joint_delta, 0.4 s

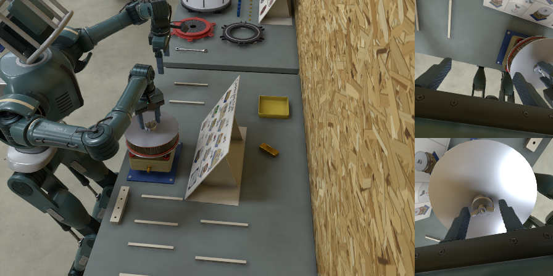R joints 97 19 -85 101 -82 96 -46, 406 -21 1025, 0 0 -100, -78 -62 0, 52. L joints 103 40 -71 98 105 -115 63, 431 185 1149, 0 0 -100, 0 -100 0, 110. Torso joints 388. Base. Camera 743 -1135 2019, -8 72 -68, 99 10 -1

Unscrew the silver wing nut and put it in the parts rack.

R514500485499511488961500 L500500500499500500500500 B500500500
